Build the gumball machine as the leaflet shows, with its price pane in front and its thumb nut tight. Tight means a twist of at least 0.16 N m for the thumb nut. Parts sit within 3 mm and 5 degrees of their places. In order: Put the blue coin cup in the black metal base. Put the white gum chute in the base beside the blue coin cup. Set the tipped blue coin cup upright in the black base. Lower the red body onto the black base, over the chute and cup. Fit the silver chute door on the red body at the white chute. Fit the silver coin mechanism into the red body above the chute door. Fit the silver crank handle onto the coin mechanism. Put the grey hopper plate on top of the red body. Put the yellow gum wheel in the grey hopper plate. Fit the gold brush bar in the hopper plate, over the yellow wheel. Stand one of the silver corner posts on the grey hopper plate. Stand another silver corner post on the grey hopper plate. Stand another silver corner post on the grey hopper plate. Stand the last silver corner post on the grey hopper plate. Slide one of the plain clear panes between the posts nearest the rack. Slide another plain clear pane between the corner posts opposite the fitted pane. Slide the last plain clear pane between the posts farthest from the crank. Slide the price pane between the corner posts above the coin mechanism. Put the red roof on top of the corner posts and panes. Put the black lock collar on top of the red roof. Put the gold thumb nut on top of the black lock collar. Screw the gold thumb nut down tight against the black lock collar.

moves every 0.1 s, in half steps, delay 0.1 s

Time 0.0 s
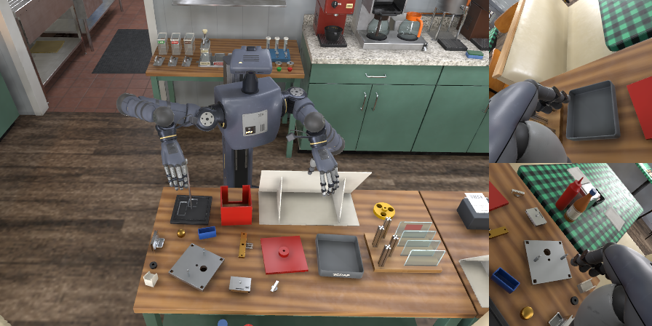C541 R441734506500600500536500407096t515488623i521606624m504606625r487607622l472604602e380708585 L567737502500600500464500593096t515512623i521394624m504394625r487393622l472396602e595745569

hold
R500496500 L500494500
R500484500e500484500 L500484500e500484500
R500468500e500468500 L500468500e500468500
R501454502e500458500 L501454502e500456500
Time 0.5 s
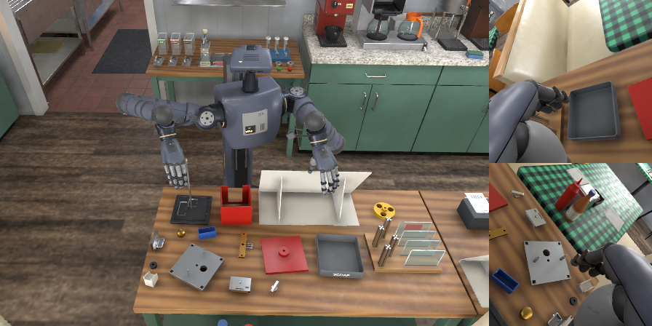C541 R441730505500600500536500407096t515488623i521606624m504606625r487607622l472604602e380704585 L567733502500600500464500593096t515512623i521394624m504394625r487393622l472396602e595741569

R501448502e502454499 L501448502e499452498
R500452500e501454502 L500452500e499454498
R500460500e500460500 L500460500e500460500
R500460500e500462500 L500462500e500462500
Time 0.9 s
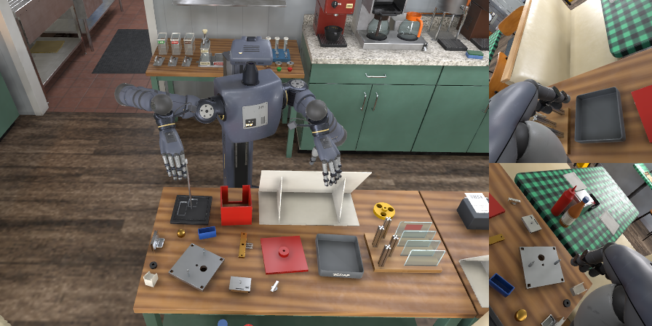C541 R441720506500600500536500407096t515488623i521606624m504606625r487607622l472604602e380695585 L567723502500600500464500593096t515512623i521394624m504394625r487393622l472396602e594731569

R500462500e500462500 L500464500e500464500
R500462500e500462500 L500462500e500462500
R501464502e498464501 L500464500e500464500
R501470502e497466500 L500470500e501468502
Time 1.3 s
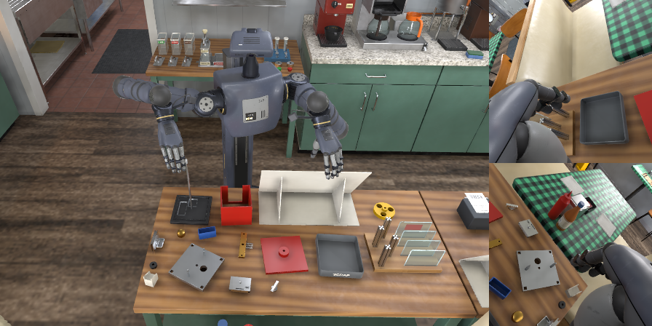C541 R441711506500600500536500407096t515488623i521606624m504606625r487607622l472604602e380686585 L567714502500600500464500593096t515512623i521394624m504394625r487393622l472396602e594722569

R500482500e497476500 L498482501e503480503
hold
hold
hold
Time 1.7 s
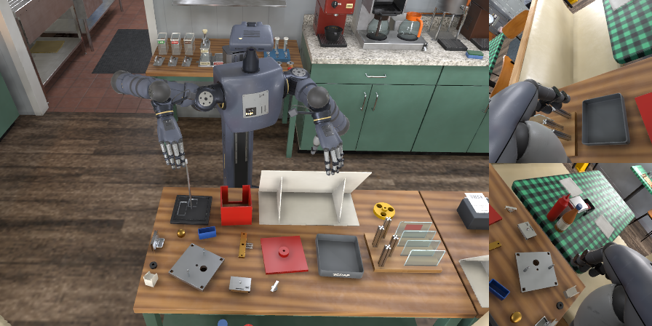C541 R441709506500600500536500407096t515488623i521606624m504606625r487607622l472604602e380683585 L567712502500600500464500593096t515512623i521394624m504394625r487393622l472396602e595720569

hold
L501498502
B497500497
B487500487
B474501473
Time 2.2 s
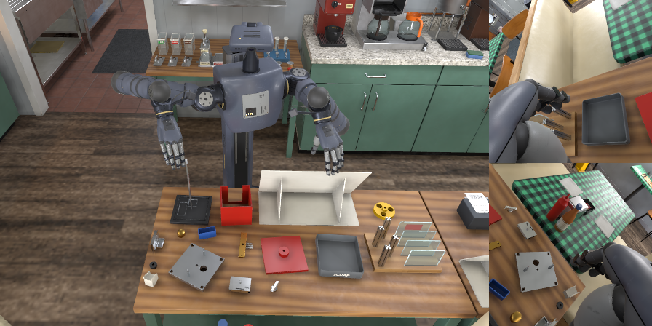C541 R440709506500600500536500407096t515488623i521606624m504606625r487607622l472604602e378683589 L566712502500600500464500593096t515512623i521394624m504394625r487393622l472396602e593720570

R493496511 L492492509 B461501460
L489490512 B451502451
R493496511 B444503444
B441503440
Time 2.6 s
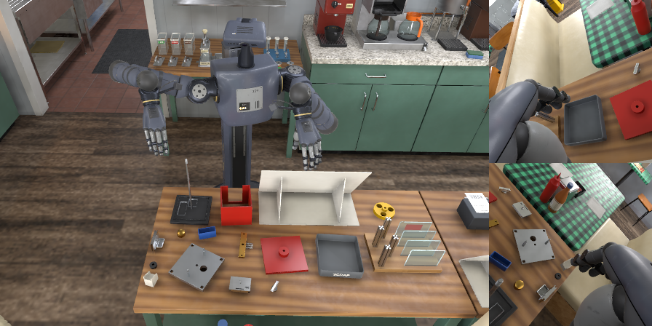C541 R417709534500600500523500403096t515488623i521606624m504606625r487607622l472604602e366683627 L541712513500600500477500597096t515512623i521394624m504394625r487393622l472396602e575720577

B440503442
B443503444
B450503450
B459502460
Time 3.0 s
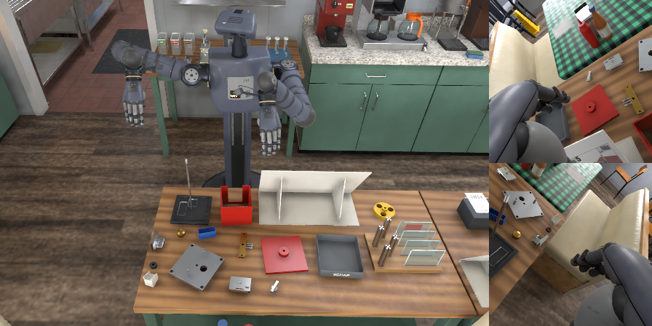C541 R392709576500600500505500400096t515488623i521606624m504606625r487607622l472604602e358684675 L511712533500600500495500600096t515512623i521394624m504394625r487393622l472396602e556720588

R505500493 B471501473
B484501486
R506502488 L507506489
hold
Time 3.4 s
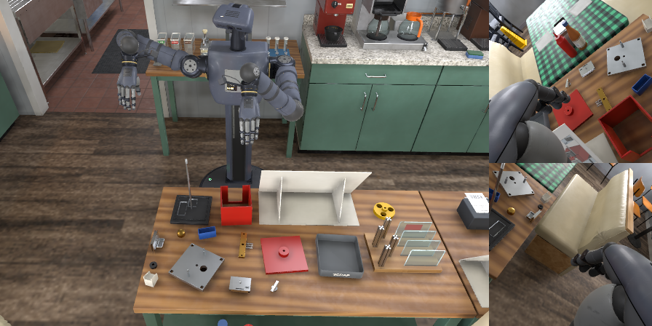C541 R385709594500600499498499400096t515488623i521606624m504606625r487607622l472604602e358683690 L500711543500600500502500600096t515512623i521394624m504394625r487393622l472396602e551720594

R501502494
hold
hold
hold
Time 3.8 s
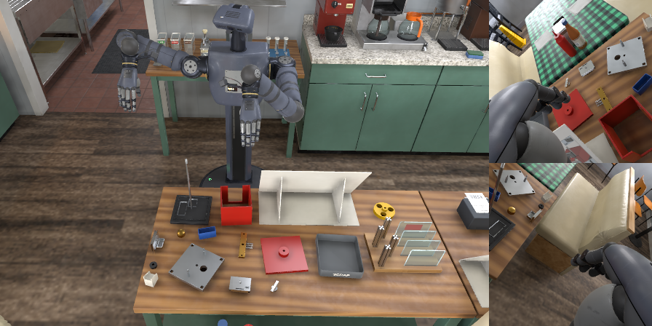C541 R385709593500600500498500400096t515488623i521606624m504606625r487607622l472604602e358683689 L500712542500600500502500600096t515512623i521394624m504394625r487393622l472396602e551720594

hold
hold
L514504512496500501500e522510502 B500500500
L530508525490500503500e552516507
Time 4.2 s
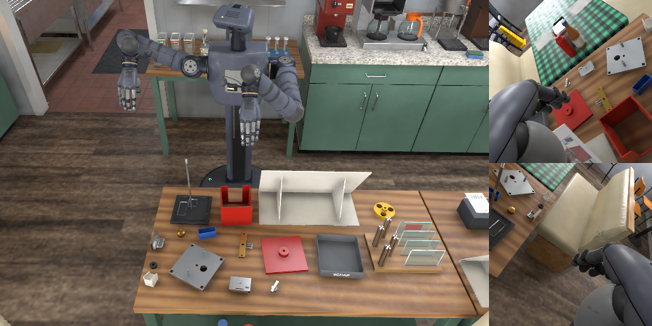C541 R385709593500600500498500400096t515488623i521606624m504606625r487607622l472604602e358683689 L500712542500600500502500600096t515512623i521394624m504394625r487393622l472396602e553720594

L549514535487500506500e581522515
L562520545483500508500
L566528547482498509500e586550531
L566530544481498508500
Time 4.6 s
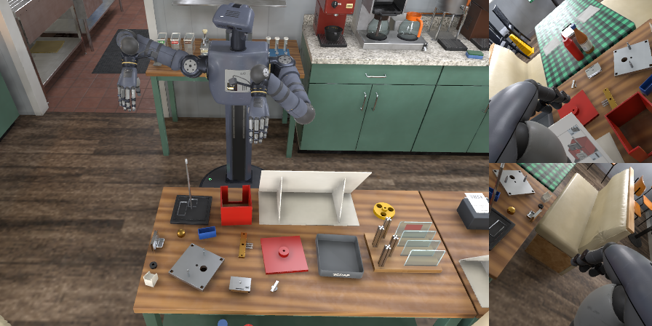C541 R385709593500600500498500400096t515488623i521606624m504606625r487607622l472604602e358683689 L512716550495599488501513599096t515512623i521394624m504394625r487393622l472396602e571729598

L567534541482500507500
L568536540481500508500
L570540536481500508500
L570544533481500508500
